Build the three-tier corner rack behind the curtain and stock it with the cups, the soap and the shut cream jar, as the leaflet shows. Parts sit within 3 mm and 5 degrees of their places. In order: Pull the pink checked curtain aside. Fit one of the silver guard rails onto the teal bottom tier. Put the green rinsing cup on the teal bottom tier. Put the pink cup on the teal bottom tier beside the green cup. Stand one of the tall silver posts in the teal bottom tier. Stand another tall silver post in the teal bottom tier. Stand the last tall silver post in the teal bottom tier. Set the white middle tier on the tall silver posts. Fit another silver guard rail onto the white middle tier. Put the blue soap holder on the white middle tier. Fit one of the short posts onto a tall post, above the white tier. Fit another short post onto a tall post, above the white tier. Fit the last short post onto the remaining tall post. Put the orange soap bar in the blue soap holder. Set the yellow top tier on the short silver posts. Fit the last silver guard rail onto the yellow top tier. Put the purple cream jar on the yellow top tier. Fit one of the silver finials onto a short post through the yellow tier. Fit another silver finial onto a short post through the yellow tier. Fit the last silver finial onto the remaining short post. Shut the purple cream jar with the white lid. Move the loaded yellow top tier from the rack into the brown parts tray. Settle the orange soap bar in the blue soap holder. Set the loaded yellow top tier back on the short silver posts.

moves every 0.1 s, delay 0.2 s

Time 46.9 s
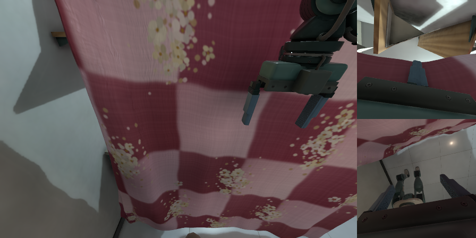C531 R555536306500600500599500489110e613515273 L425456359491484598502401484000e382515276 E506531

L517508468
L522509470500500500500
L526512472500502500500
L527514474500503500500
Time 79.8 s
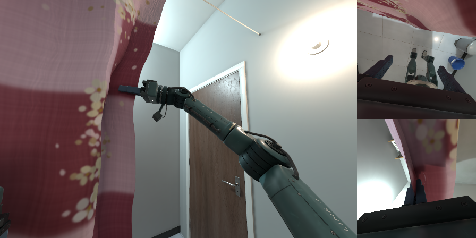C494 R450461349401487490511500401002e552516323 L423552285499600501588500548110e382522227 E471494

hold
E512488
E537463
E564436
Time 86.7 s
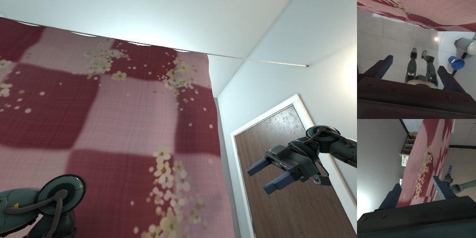C473 R558503347421551535495551414077e615532282 L448561311499600501599500516110e390530271 E491474

R503514488507499485500
R503514488506499485500
R502511490505499488500
R501508494504499491500
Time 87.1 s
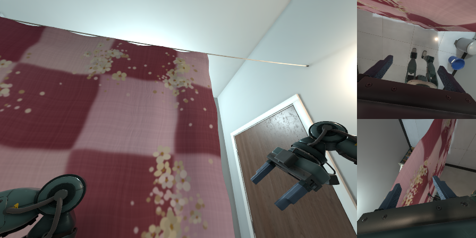C473 R559510342433563540509559420077e617534279 L448561311499600501599500516110e390530271 E491474

R501504497
hold
hold
R500500500
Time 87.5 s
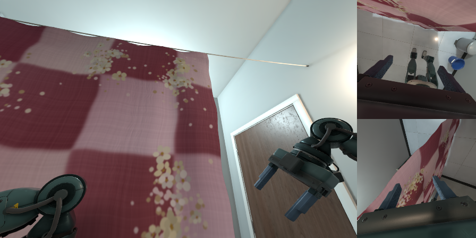C473 R560514339442569543518562424077e618534277 L448561311499600501599500516110e390530271 E491474

E498502
E483515
E455538
E420568
E389594
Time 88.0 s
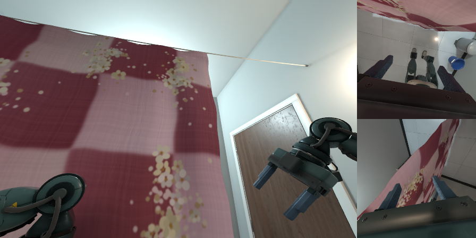C474 R558513340441569542519562424077e618534278 L447560310499600501599500517110e390530269 E491475

E368611
E362616
E372608
E396588
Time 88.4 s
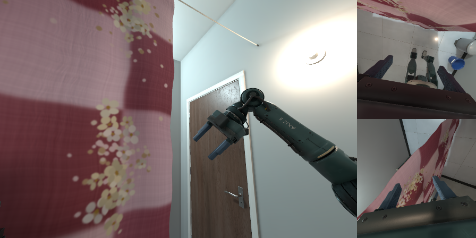C494 R510505350429569516547562437077e589526316 L419552279499600500584500554110e383522219 E468494

E431558
hold
hold
hold
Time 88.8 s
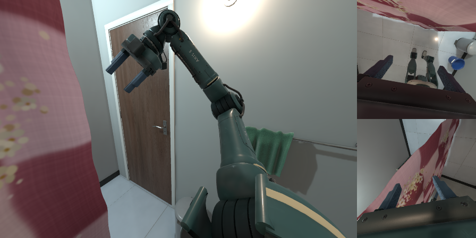C517 R452495339430569481571562466077e537516346 L403542235499600500549500587110e399512164 E440518

hold
hold
hold
R500504497502497499533
R500509493504494497500
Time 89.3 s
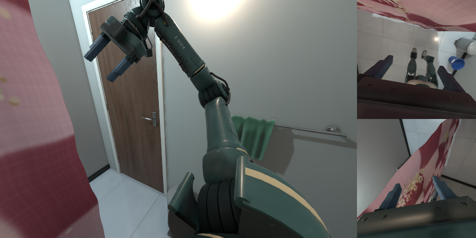C519 R446494337431569478572562470077e530514348 L403541230499600500545500589110e402511159 E437520

R500514489506490496500
R500518486507487495500e498499499
R500519485508486494500
R500518484508486494500
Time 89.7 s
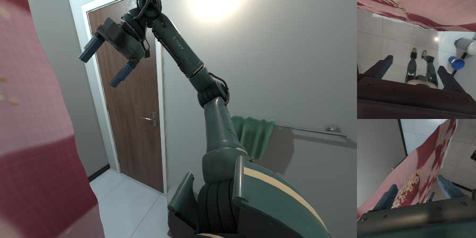C519 R446497334436572476576561479101e529515349 L403541230499600500545500589110e402511159 E437520

R499518483508486495500
R499519483508486495500
R500519484508486494500
R500519485508486494500
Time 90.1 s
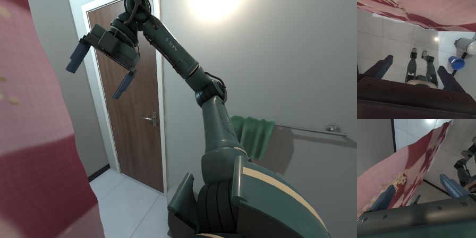C519 R446505328447580473583556503110e527514348 L403540230499600500545500589110e402510160 E437520

R500519486508486495500
R500519487508486495500
R501519487508486494500
R501518486508486494500
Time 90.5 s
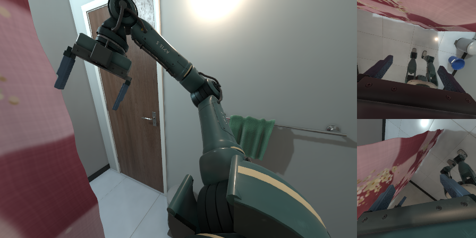C519 R446513321459587473584547526110e523513348 L403541230499600500545500589110e402510160 E437520

R500518485508486494500
R500517484508486495500e490494497
R500518484508486495500
R501519484508486495500
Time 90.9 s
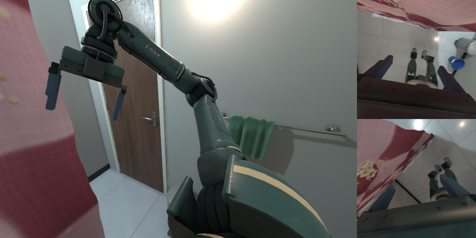C519 R446521315473593477580536548110e519513348 L403541230499600500545500589110e402510159 E437520

R501520486508486494500
R500518487508486494500
R500517486508486494500
R500517486508486495500
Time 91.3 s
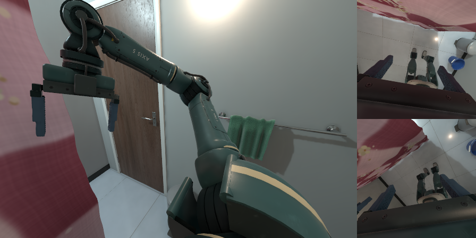C519 R446529309484597484570523568110e514511347 L403541230499600500545500589110e402510159 E437520

R499517486508486495500
R499517487507487495500e485494493
R500514489506489495500
R501509492504492497500
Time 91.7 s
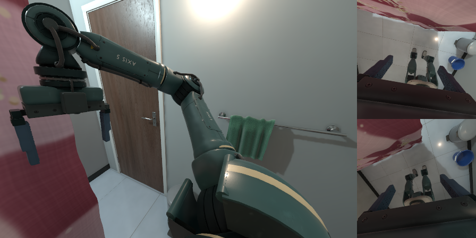C519 R446536303495600493555508583110e507510345 L403541230499600500545500589110e402510159 E437520

R501505496502496498500
hold
hold
hold
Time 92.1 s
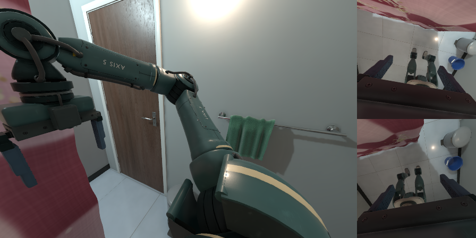C519 R446541300500600500545500589110e503508343 L403541230499600500545500589110e402510160 E437520

B502498496
B506493485
B513485469
B519477453
B523470442
